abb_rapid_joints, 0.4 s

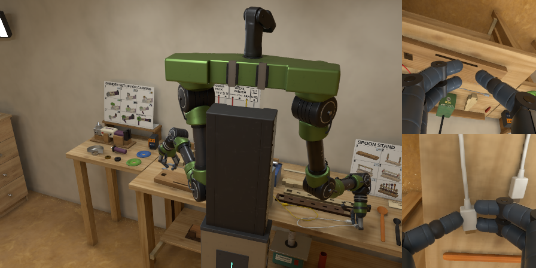R joints 36 10 69 -27 -104 -45, 377 -492 880, 7 -3 -100, 99 16 6, 12, tips 0 -15 127, 12 14 130, -12 14 130. L joints 40 -20 132 -24 -76 -120, 326 449 1087, 31 3 -95, -9 100 0, 15, tips 0 17 145, 12 -16 146, -12 -16 146. Torso joints 829. Base. Camera -1201 -209 2030, 87 28 -42, 30 -95 0
T_ROB_R: MoveAbsJ [35.9,10.1,69.3,-27.0,-104.1,-44.9], vmax, fine, tool0;
T_ROB_R: g_MoveTo 11.6;
T_ROB_R: Set_thumb [0.0,-14.6,126.9];
T_ROB_R: Set_index [11.5,14.2,130.0];
T_ROB_R: Set_middle [-11.5,14.1,130.0];
T_ROB_L: MoveAbsJ [39.9,-20.3,132.3,-23.8,-75.6,-119.7], vmax, fine, tool0;
T_ROB_L: g_MoveTo 15.3;
T_ROB_L: Set_thumb [0.0,16.6,145.1];
T_ROB_L: Set_index [11.5,-15.9,146.4];
T_ROB_L: Set_middle [-11.5,-15.6,146.4];
Set_torso [829.2];
Set_base [0.0,0.0,0.0];

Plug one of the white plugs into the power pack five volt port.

T_ROB_R: MoveAbsJ [34.6,5.5,79.2,-28.3,-104.0,-51.4], vmax, fine, tool0;
T_ROB_R: g_MoveTo 0.0;
T_ROB_R: Set_thumb [0.0,-6.7,122.9];
T_ROB_R: Set_index [11.5,7.6,126.7];
T_ROB_R: Set_middle [-11.5,6.8,126.7];
T_ROB_L: MoveAbsJ [40.0,-20.3,132.3,-23.8,-75.5,-119.8], vmax, fine, tool0;
T_ROB_L: g_MoveTo 15.8;
T_ROB_L: Set_thumb [0.0,16.8,145.2];
T_ROB_L: Set_index [11.5,-15.6,146.3];
T_ROB_L: Set_middle [-11.5,-16.1,146.3];
Set_base [-0.1,0.0,0.0];
